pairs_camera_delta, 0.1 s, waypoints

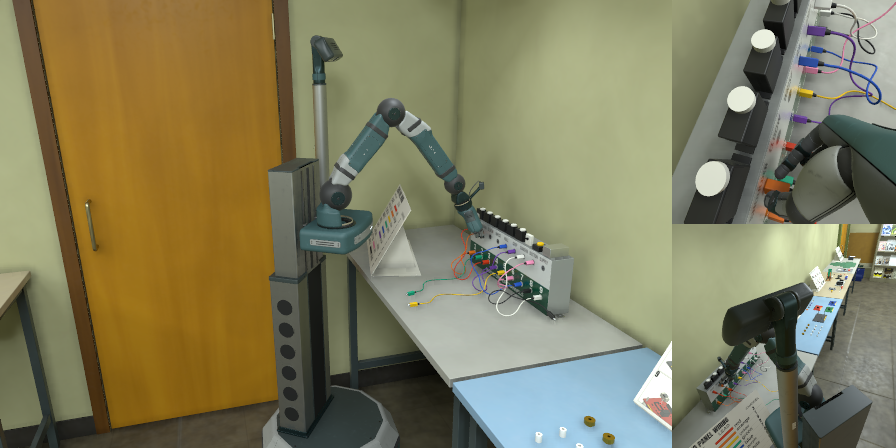R 552 30 2054, 45 41 80, 13 85 -51, 7, tips 13 32 123, 16 63 125, 7 45 63. Base. Camera 812, -3 -95 -30

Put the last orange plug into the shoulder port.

position x=-1 y=+0 z=-1 rotation rx=-0.3 ry=-0.5 rz=+0.0 grip=+9 thumb thumb_x=+2 thumb_y=-7 thumb_z=+1 index index_x=-1 index_y=+4 index_z=+0 middle middle_x=+0 middle_y=-1 middle_z=+8 | base forward=+0 left=+0 turn_left=+0.0
